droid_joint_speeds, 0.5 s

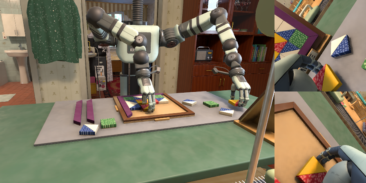R joints 108 8 56 91 52 11 -13, 537 -21 34, -14 -1 -99, 98 11 -14, 61, tips 12 3 104, 20 75 105, 5 78 105, -8 34 55. L joints 130 44 8 95 8 2 -46, 557 377 40, 0 -1 -100, -100 6 0, 45, tips 13 -10 104, 20 -68 105, 6 -68 105, -8 -34 50. Torso joints 680. Base. Camera 1228 -172 297, -95 14 -28, 15 99 1

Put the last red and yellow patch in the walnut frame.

[0.05, 0.06, 0.03, 0.17, 0.07, -0.07, 0.08, 0.26, 0.000, 0.000, 0.000, 0.000, 0.000, 0.000, 0.000, -0.005, 0.000, 0.000, 0.000, 0.000, 0.04, -0.13, 0.04, 0.16, -0.14, -0.12, -0.27, 0.62, 0.000, 0.000, 0.000, 0.000, 0.000, 0.000, 0.000, 0.000, 0.000, 0.000, -0.001, -0.006, 0.000, 0.000, 0.000, 0.000]
